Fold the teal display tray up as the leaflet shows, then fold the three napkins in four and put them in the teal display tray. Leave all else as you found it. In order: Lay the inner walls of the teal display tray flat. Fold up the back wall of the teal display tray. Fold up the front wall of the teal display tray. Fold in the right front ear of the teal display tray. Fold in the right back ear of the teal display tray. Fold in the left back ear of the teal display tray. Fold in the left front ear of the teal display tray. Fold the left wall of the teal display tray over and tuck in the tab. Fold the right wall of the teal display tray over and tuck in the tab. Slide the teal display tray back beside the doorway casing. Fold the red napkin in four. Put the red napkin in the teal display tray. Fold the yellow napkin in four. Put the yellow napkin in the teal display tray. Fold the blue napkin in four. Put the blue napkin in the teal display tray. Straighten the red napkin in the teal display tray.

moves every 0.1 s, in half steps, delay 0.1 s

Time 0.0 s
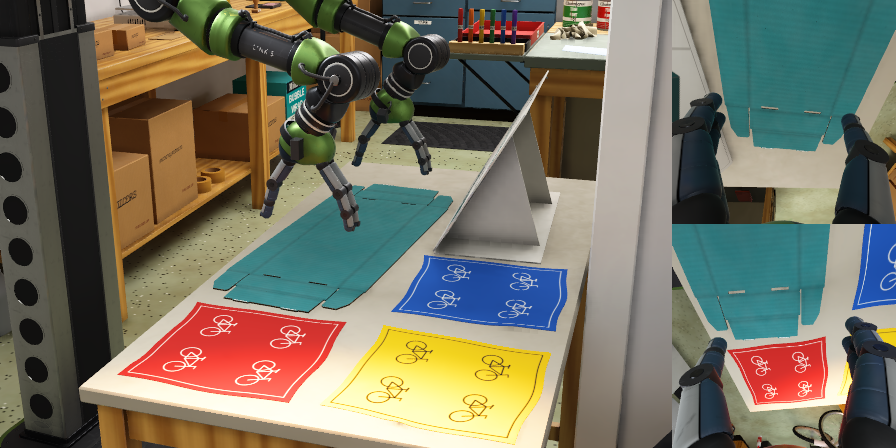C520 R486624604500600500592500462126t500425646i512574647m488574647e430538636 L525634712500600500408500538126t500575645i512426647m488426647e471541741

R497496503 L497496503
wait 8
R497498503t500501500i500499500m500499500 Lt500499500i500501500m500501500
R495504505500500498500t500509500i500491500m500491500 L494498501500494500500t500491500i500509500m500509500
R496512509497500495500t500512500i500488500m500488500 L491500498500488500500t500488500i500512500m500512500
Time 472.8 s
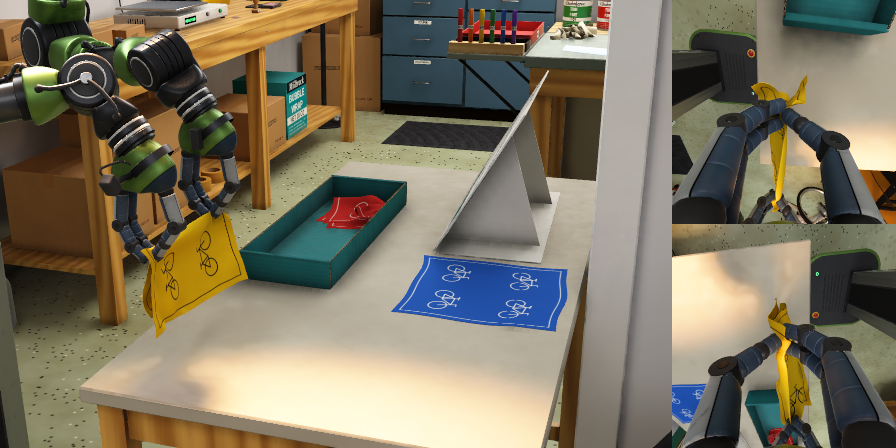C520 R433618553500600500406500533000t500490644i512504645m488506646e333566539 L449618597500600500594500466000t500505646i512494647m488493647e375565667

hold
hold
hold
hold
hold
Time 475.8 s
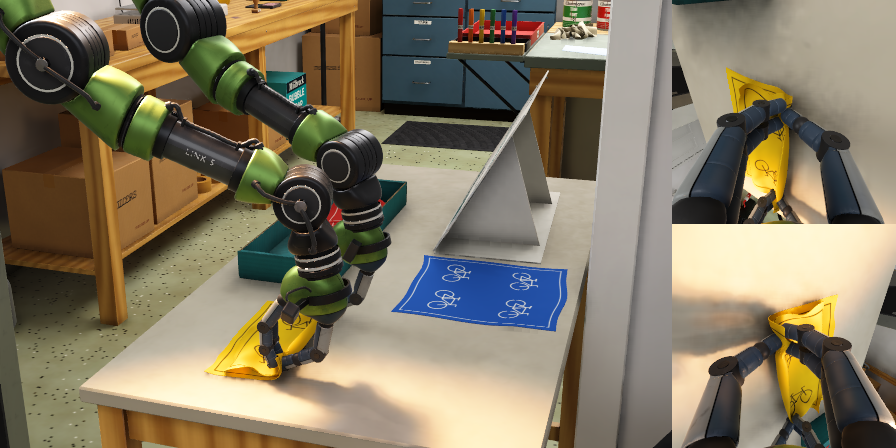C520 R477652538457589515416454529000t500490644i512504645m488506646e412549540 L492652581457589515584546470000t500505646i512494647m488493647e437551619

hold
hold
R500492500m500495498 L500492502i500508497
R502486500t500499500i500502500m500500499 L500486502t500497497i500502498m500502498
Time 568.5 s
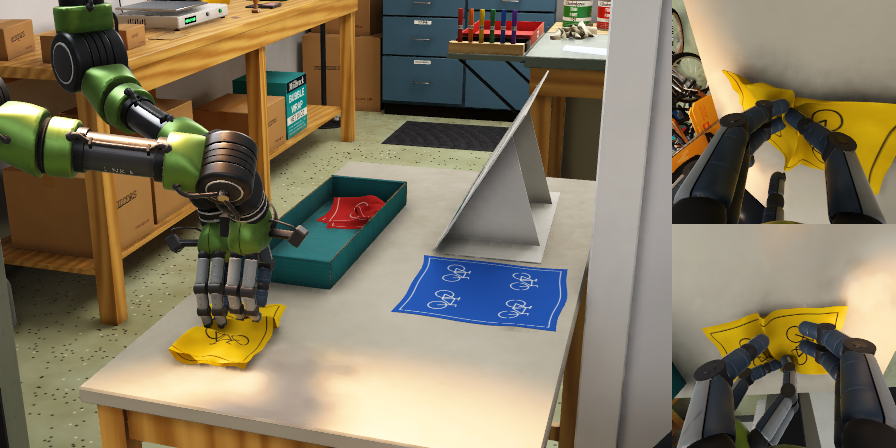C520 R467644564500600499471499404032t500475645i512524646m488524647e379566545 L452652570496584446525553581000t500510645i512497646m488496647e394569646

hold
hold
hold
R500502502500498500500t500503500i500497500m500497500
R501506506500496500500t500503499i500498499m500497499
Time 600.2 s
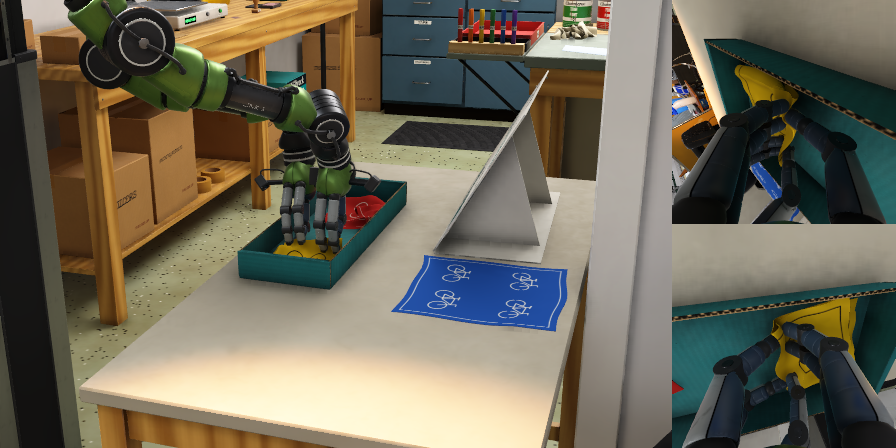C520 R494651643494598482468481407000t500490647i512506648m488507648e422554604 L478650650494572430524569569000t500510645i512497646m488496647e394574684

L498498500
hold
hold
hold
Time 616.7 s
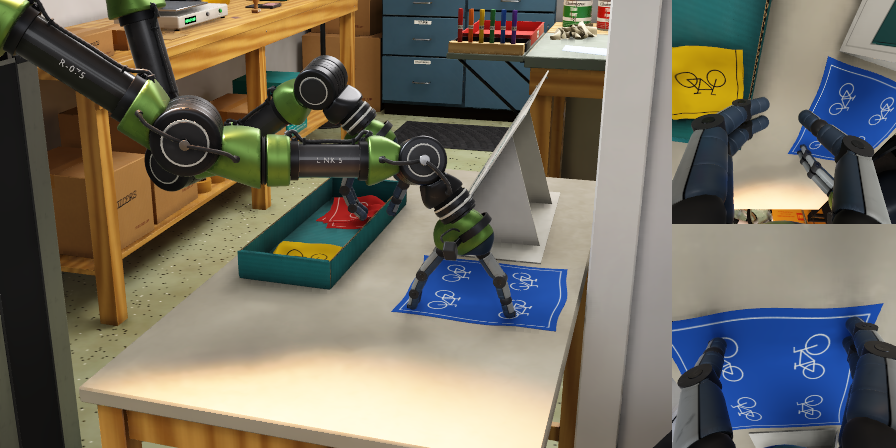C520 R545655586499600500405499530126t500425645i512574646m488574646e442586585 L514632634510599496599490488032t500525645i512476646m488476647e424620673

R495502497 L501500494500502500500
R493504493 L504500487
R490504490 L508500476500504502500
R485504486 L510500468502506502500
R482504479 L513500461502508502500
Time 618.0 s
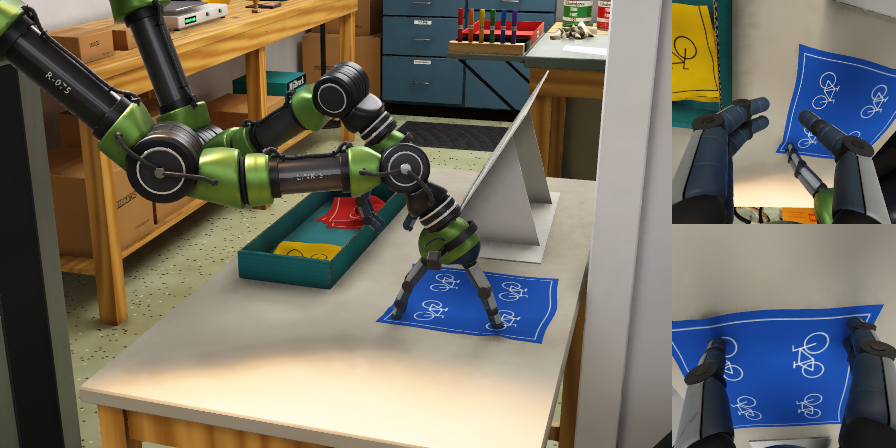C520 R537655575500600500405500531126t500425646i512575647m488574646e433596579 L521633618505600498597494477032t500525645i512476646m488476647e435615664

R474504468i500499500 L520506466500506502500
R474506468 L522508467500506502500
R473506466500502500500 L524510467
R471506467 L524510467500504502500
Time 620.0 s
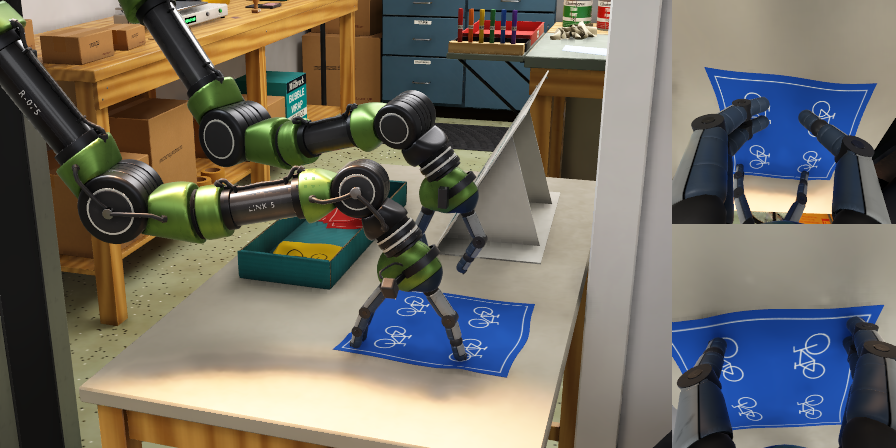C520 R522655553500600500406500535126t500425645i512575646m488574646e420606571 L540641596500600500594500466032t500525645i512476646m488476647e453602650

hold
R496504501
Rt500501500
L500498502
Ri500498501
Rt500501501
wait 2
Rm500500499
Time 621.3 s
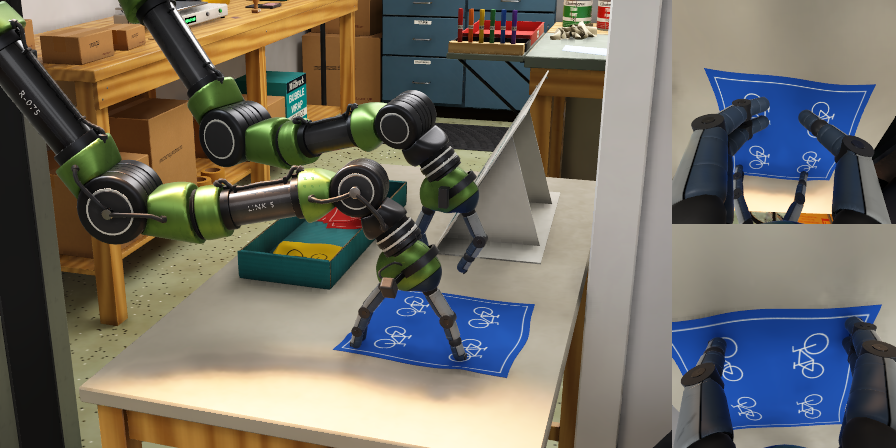C520 R521654553499600500406499535126t500425646i512572647m488574646e420607571 L540642596500600500594500466032t500525645i512476646m488476647e453602650

R500466500i500501500
Ri500502499
hold
hold
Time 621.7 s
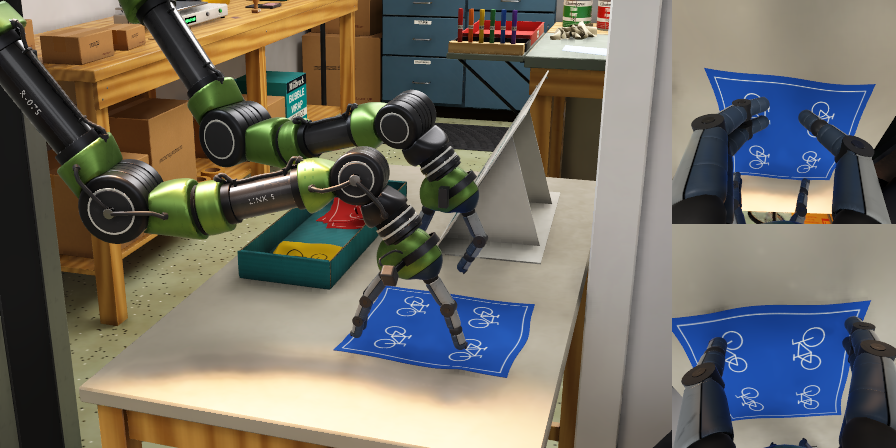C520 R522650552500600500406500534126t500425646i512574647m488574646e420606571 L540641596500600500594500466032t500525645i512476646m488476647e453602650

hold
R502496500t500504500i500496500m500495501 L502508500
R506492497t500512500i500488500m500487501 L504514497
R507490495500500502500i500488500m500487500 L507520495500500502500
R509490494t500510499i500489499m500489499 L509520494
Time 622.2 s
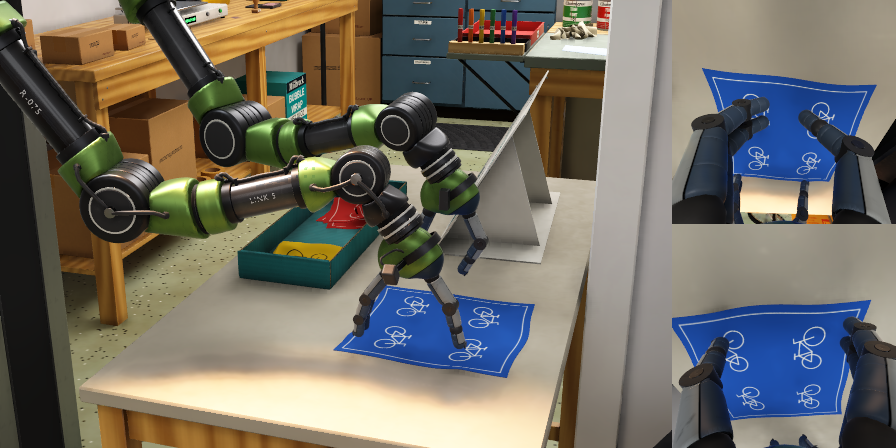C520 R522650552500600500406500534116t500433647i512566647m488565647e421605571 L541643596500600500594500466032t500525645i512476646m488476647e454601650

R509490494t500509499i500489499m500490499 L509520494
R509492496t500510500i500489500m500488500 L509520494
R507496497t500511500i500488500m500487500 L506518497
R506502499t500511500i500487500m500487500 L502516500500500500500
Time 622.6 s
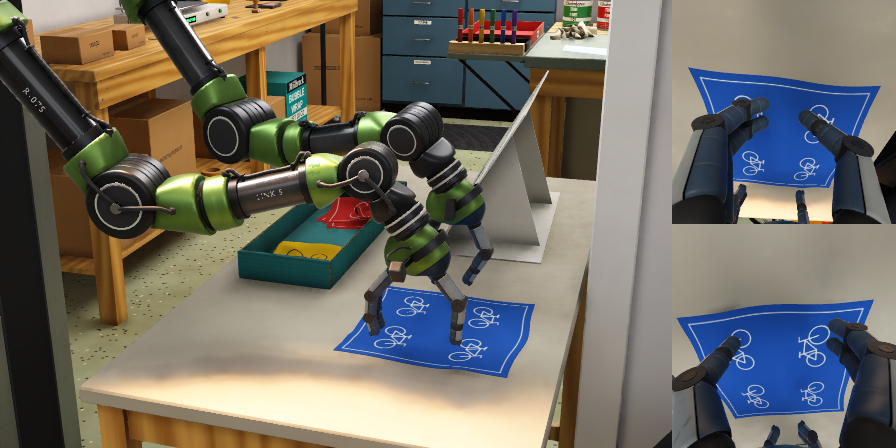C520 R524648551499600500406499534090t500445646i512552646m488551646e424604570 L543647594499600500594501466032t500525645i512476646m488476647e455600649

R506508499t500511500i500488500m500488500 L498514502
R506510499t500511500i500488500m500488500 L496514503
R506510497t500511500i500488500m500488500 L496514501
R506510497t500512500i500488500m500488500 L496516501
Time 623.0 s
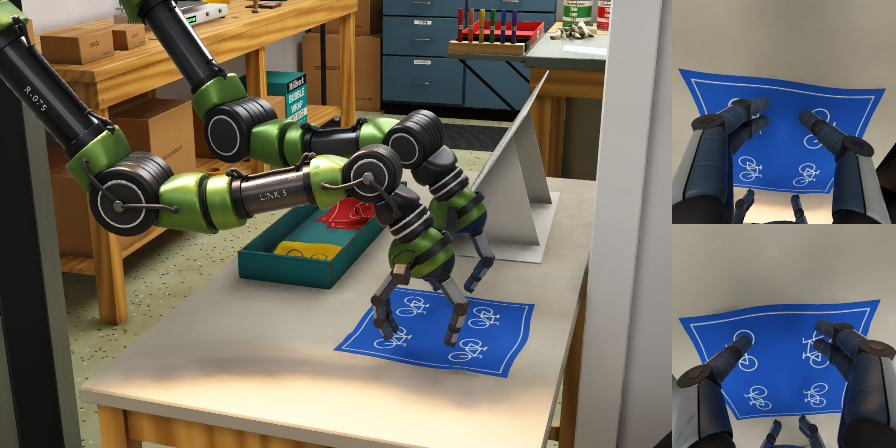C520 R525650551498600500406498534066t500456646i512540646m488539646e424603570 L543649594499600500594502466032t500525645i512476646m488476647e455600649

R502512500t500512500i500488500m500489500 L498514500
R500512502t500512500i500495500m500495500 L498514500
R498514502t500506500i500495500m500496500 L498512500
R498514502t500502499i500499500m500499500 L498512500
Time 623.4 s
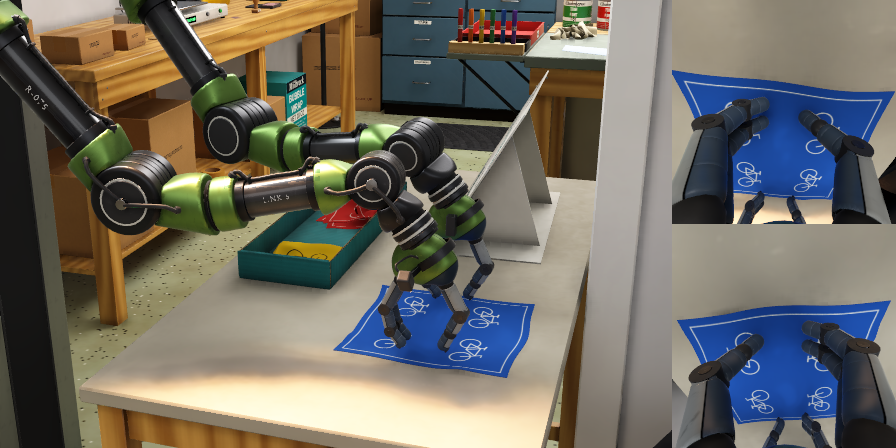C520 R526652550499600500406499534039t500470646i512527647m488526646e425603570 L543652594498600500594502466032t500525645i512476646m488476647e455600649

R498514502t500506498i500494499m500494499 L498512502
R498512502t500502500i500498500m500499500 L498512502
Rt500506499i500496499m500497499
Rt500499501i500501501m500501501
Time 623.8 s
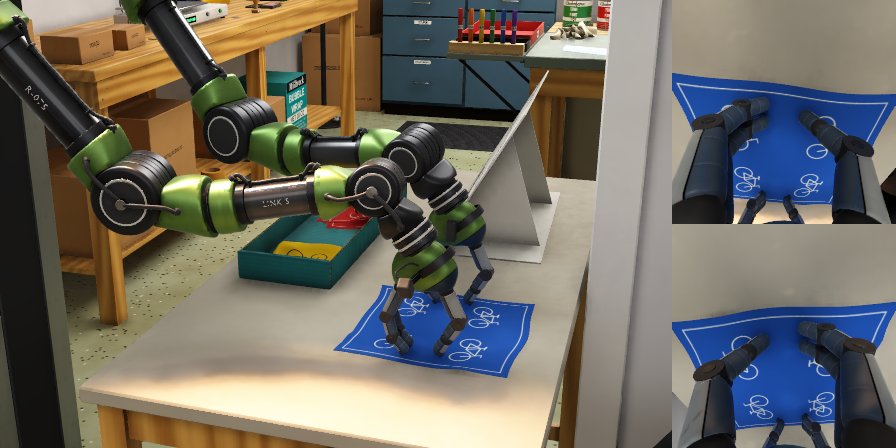C520 R526655551499600500406499534030t500476645i512523646m488523646e425603570 L543654594499600500594501466031t500524645i512476646m488476647e455600649

R498502500
Rt500497501
Rt500497501m500501500
Rt500503500i500496500m500496500 Lt500497500i500503500m500504500
Rt500504500i500495500m500495500 Lt500496500i500504500m500505500
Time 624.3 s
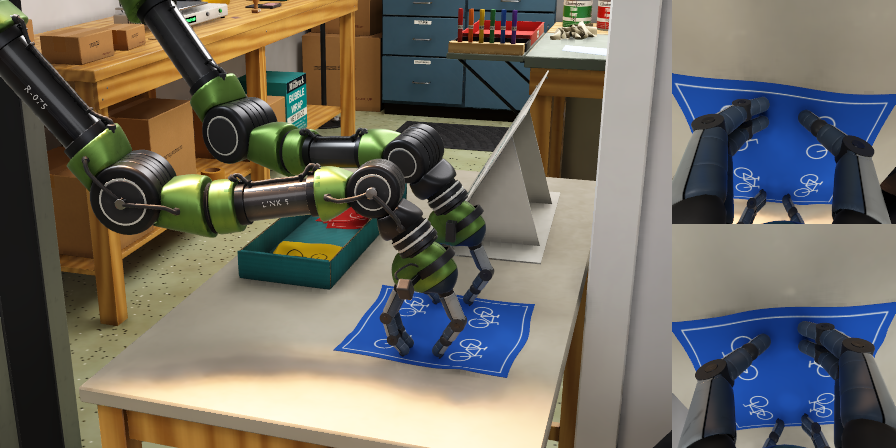C520 R527655551499600500406499534030t500476645i512523647m488523647e425603570 L543654594499600500594501466031t500525645i512476646m488476647e455600649

R498504500t500505500i500495500 L498504502
Rt500505500i500495500m500495500 Lt500496500i500504500m500505500
Rt500505500i500495500m500495500 Lt500496500i500504500m500505500
Rt500505500i500495500m500495500 Li500504500m500505500
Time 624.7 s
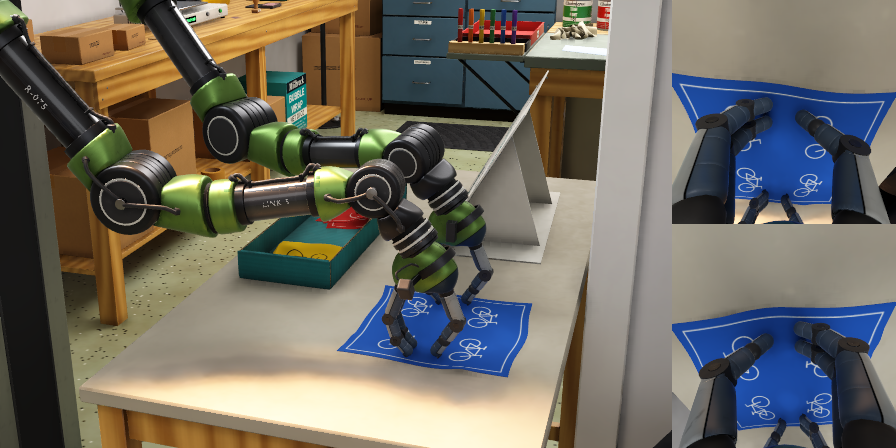C520 R527655551499600500406499534021t500480645i512518647m488518647e425603570 L543654594499600500594501466023t500521645i512480646m488480647e455600649

Rt500505500i500495500m500495500 Lt500497500i500504500m500505500
Rt500505500i500495500m500495500 Lt500497500i500504500m500505500
Rt500505500i500495500m500495500 Li500504500m500505500
R496504501t500505500i500495500m500495500 Lt500497500i500504500m500505500
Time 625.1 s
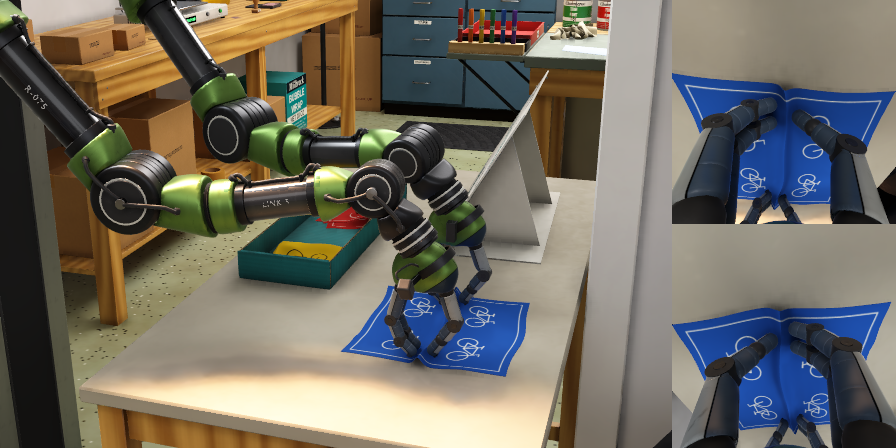C520 R527654551499600500406499534009t500486645i512512647m488513647e425603570 L543655594499600500594501466013t500516645i512485646m488487646e455600649

Rt500505500i500495500m500495500 Lt500497501i500504501m500505501
Rt500505500i500495500m500495500 L498504500t500497501i500504501
Rt500505500i500495500m500495500 Lt500497501i500504500m500505500
Rt500505500i500495500m500495500 Lt500495500i500505500m500506500
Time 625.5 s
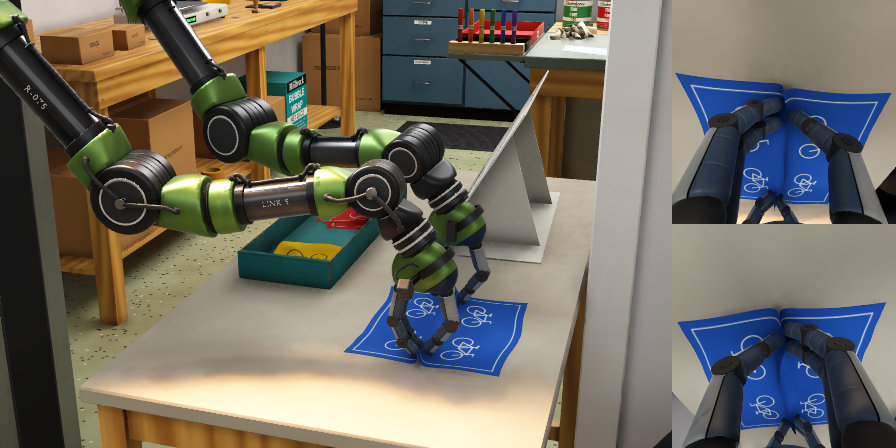C520 R527654551499600500406499534000t500491646i512507647m488508647e425603570 L543654594499600500594501466005t500513645i512490647m488492647e455600649

Rt500505500i500495500m500494500 Lt500495500i500505500m500506500
Rt500501499i500494499m500494499 Lt500495500i500505500m500506500
Rt500505498i500496498m500496498 Lt500495500i500505500
Rt500509496i500493497m500493497 Lt500499500i500506500m500502499
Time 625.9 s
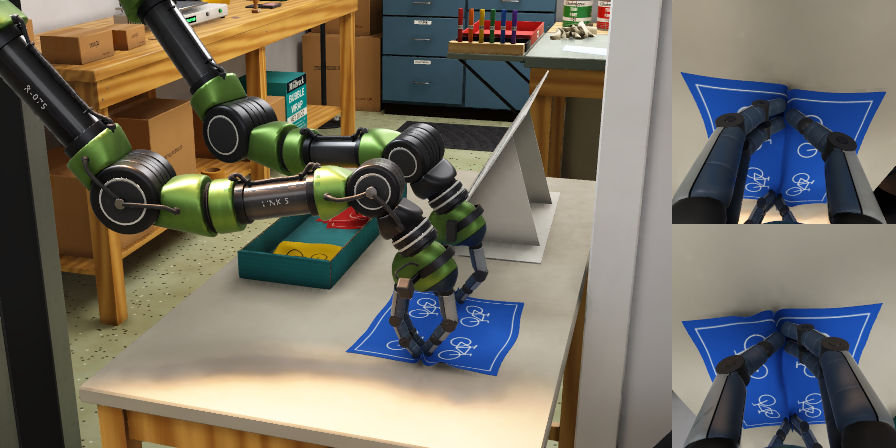C520 R527654551499600500406499534000t500492647i512505648m488506648e425603570 L543654594499600500594501466000t500510646i512494647m488496647e455600649

Rt500511496i500493497m500493497 Lt500496498i500503499m500505498
Lt500492496i500505497m500508496
Lt500491496i500506496m500509496
hold
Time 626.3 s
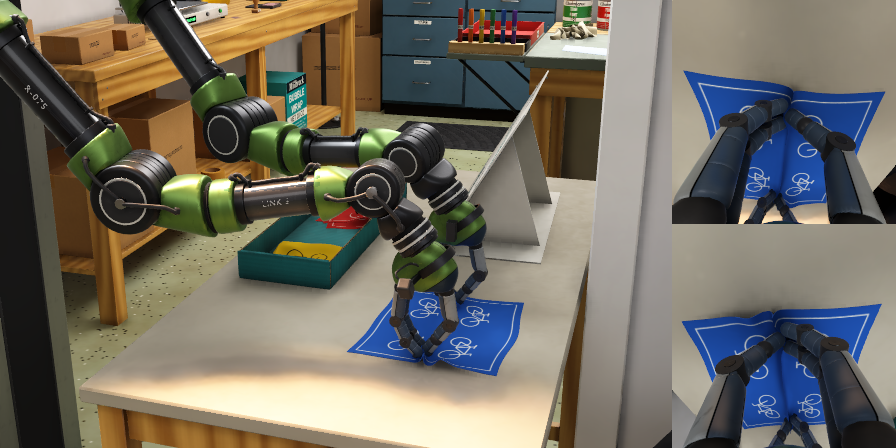C520 R527654551499600500406499534000t500493646i512505647m488505647e425602570 L543654594499600500594501466000t500509646i512496647m488497647e455600649

Li500506498m500508497
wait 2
R496500501 L496500503
R496490501e502482500 L496490503e502482500
R496474501e502468500 L498474502e502466498
R498456500e504450499 L498456502e504450497
R496442501e504444499 L496442503e504444497
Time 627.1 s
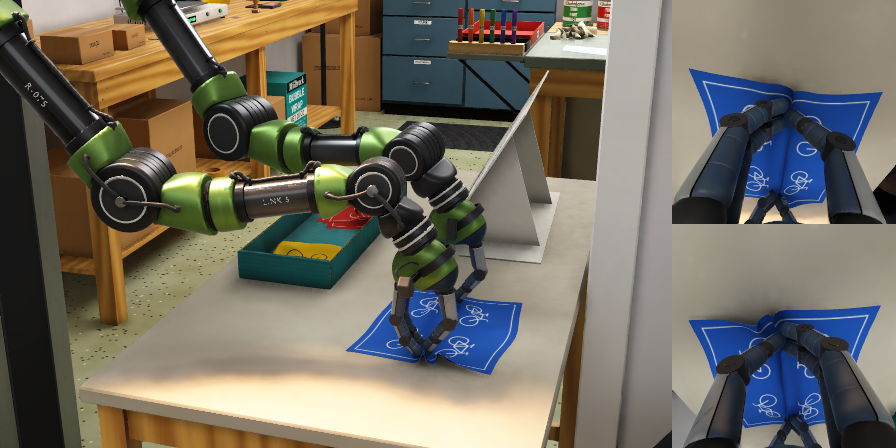C520 R527652551499600500406498534000t500493646i512505648m488505647e425599570 L543652594498600500594502466000t500509646i512496647m488497647e455596649

R496430501e506440499 L496430503e504442497
R498434500e506440499 L498434500e506440497
R498438500e506442499 L498438500e506440497
R500442500e506442499 L498444500e506442497
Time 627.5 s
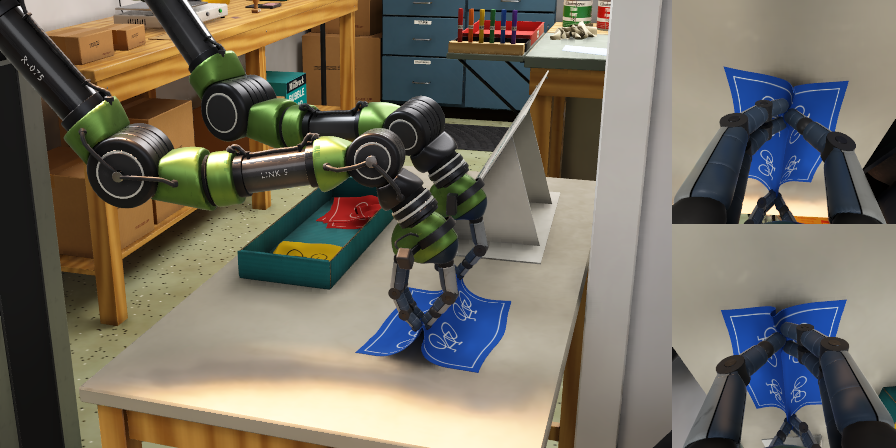C520 R526642551499600500406499534000t500493646i512505648m488505647e425592570 L543642594499600500594501466000t500509646i512496647m488497647e455589649

R498446500e504444499 L498446502e504442497
R498446500e506444499 L498448502e504442497
R498446500e504444499 L498446502e504442497
R498444500e506444499 L498446502e504442497
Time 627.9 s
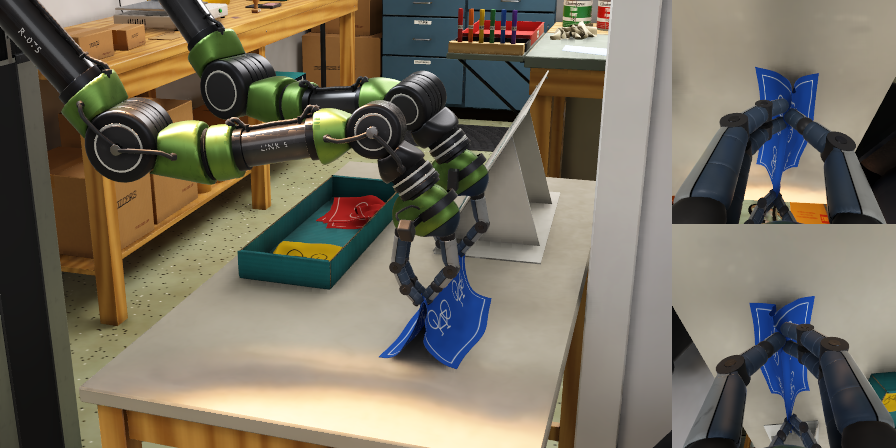C520 R526633551499600500406499534000t500493646i512505648m488505647e425582570 L543633594499600500594501466000t500509646i512496647m488497647e455580649

R498444500e506444499 L498444500e504442497
R498446500e504444499 L498446500e504442497
R498446500e504444499 L498444500e504442497
R498448500e504444499 L498448502e504444497
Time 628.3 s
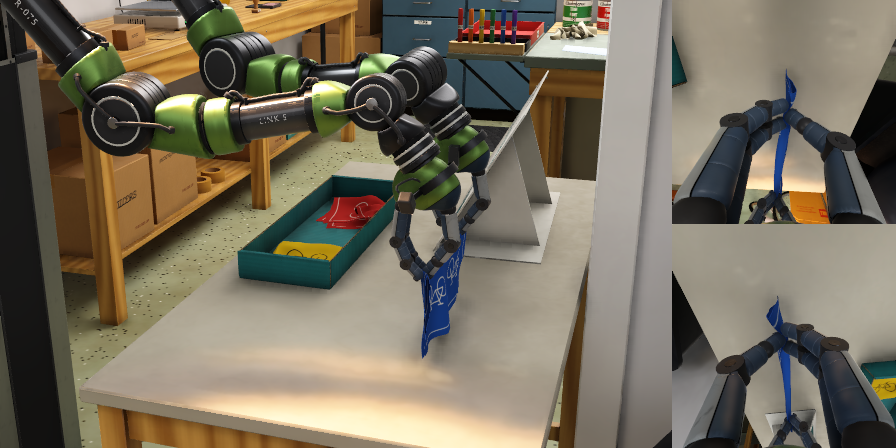C520 R527623551499600500406499534000t500493646i512505648m488505647e425571570 L543623594499600500594501466000t500509646i512496647m488497647e455568649

R496448501e504444499 L498448502e504444497
R496448503e504444499 L496448503e504444497
R498446502e506442499 L496446503e504442497
R498452500e506442499 L498452500e504442497
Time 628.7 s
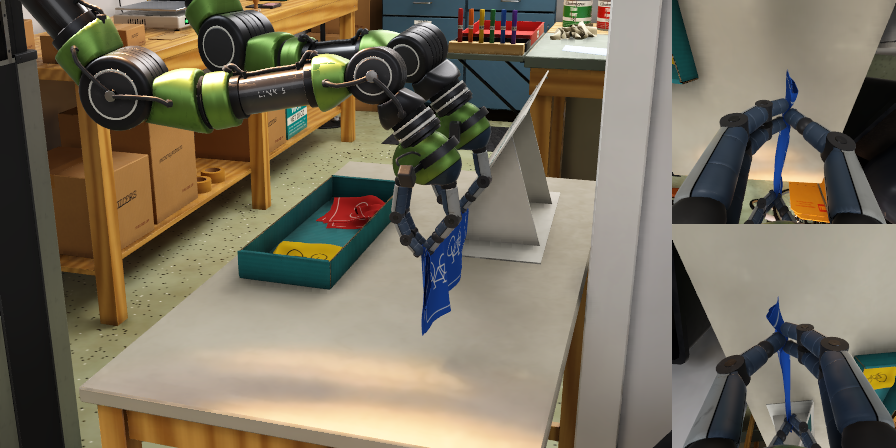C520 R526615551499600500406499534000t500493646i512505648m488505647e425564570 L543615594499600500594501466000t500509646i512496647m488497647e455561649

R498462500e506448499 L498462500e506446497
R498476500e504464499 L498476500e506462497
hold
hold
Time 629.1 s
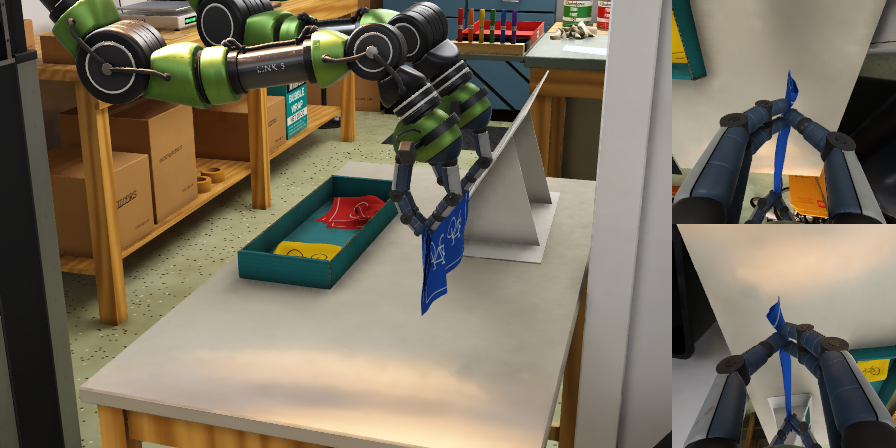C520 R527608551499600500406499534000t500493646i512505648m488505647e425555570 L543608594499600500594501466000t500509646i512496647m488497647e455553649

hold
hold
hold
hold
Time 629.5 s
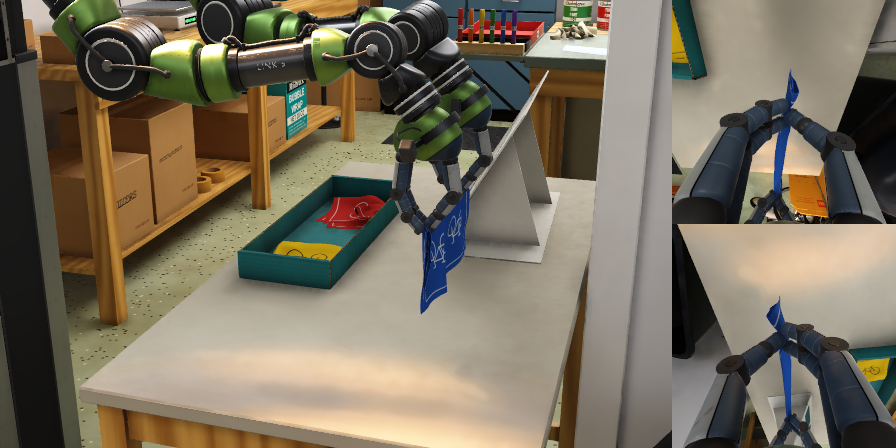C520 R527608551499600500406499534000t500493646i512505648m488505647e425555570 L543608594499600500594502466000t500509646i512496647m488497647e455553649

R496498501
hold
hold
hold
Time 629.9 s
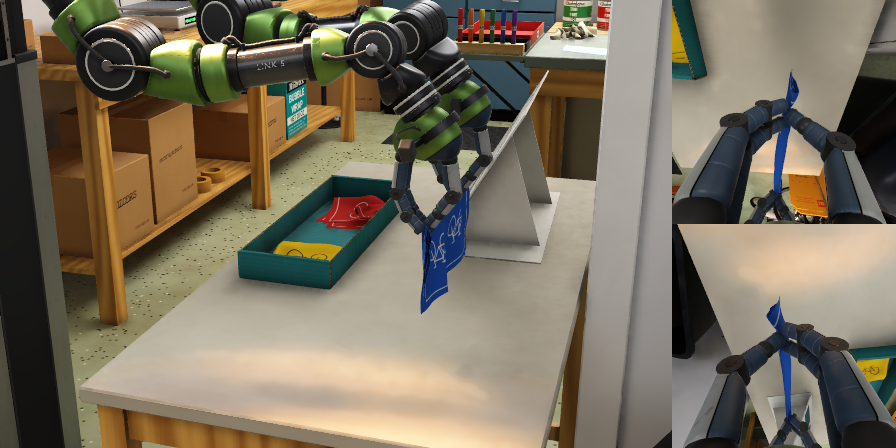C520 R526608551499600500406499534000t500493646i512505648m488505647e425555570 L543608594499600500594501466000t500509646i512496647m488497647e455553649

hold
hold
B500494500
B500481500
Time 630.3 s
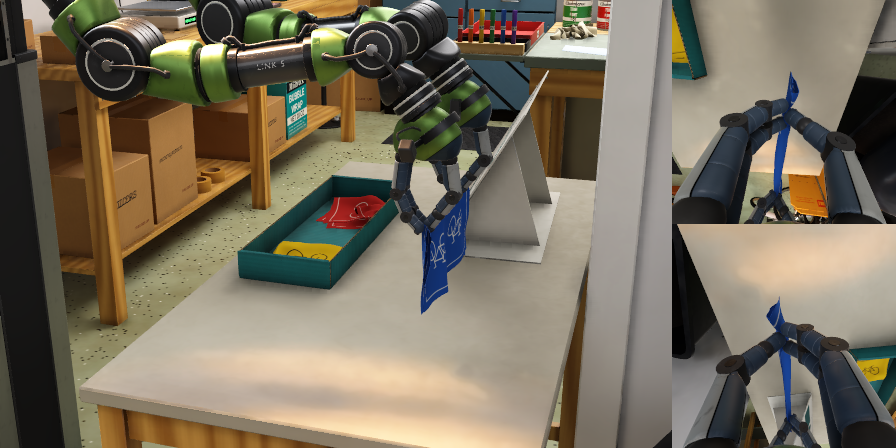C520 R526608551499600500406499534000t500493646i512505648m488505647e425555570 L543608594499600500594501466000t500509646i512496647m488497647e455553649

B499466501
B499454501
B499448500
B499447500
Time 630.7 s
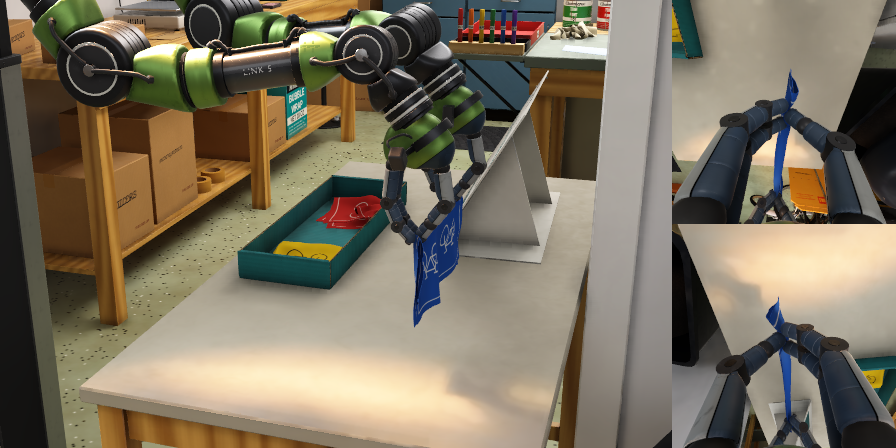C520 R522608537499600500406499534000t500493646i512505648m488505647e420555559 L538608581498600500594501466000t500509646i512496647m488497647e451553638

B499452500
L502500512500500500500 B499462501
L503498514 B499478501
hold
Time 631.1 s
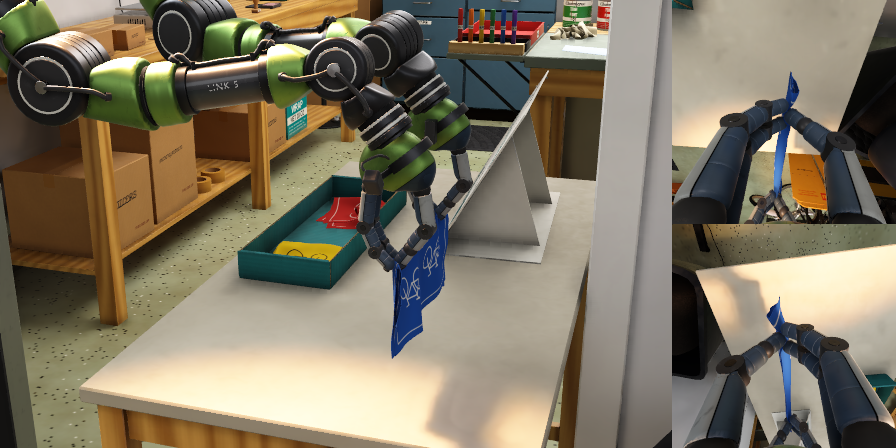C520 R514608518499600501406499534000t500493646i512505648m488505647e413555539 L530608562499600501594502466000t500509646i512496647m488497647e443553618

hold
hold
hold
hold
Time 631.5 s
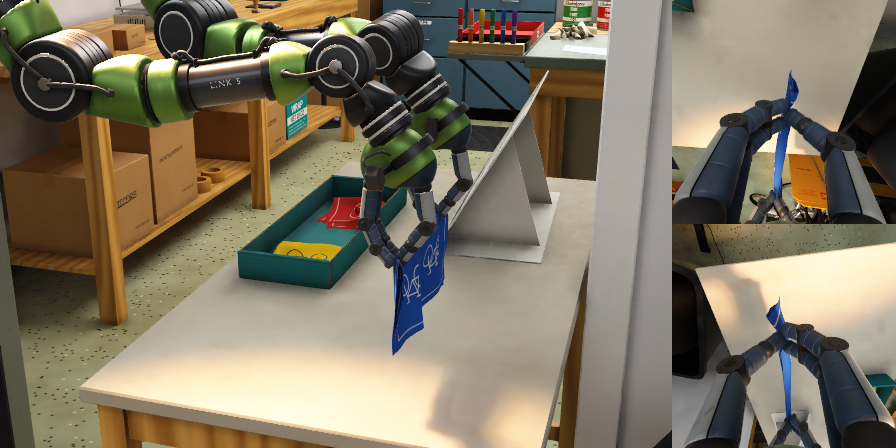C520 R515608521499600500406499534000t500493646i512505648m488505647e413555539 L531608564498600500594502466000t500509646i512496647m488497647e443553618

hold
hold
hold
hold
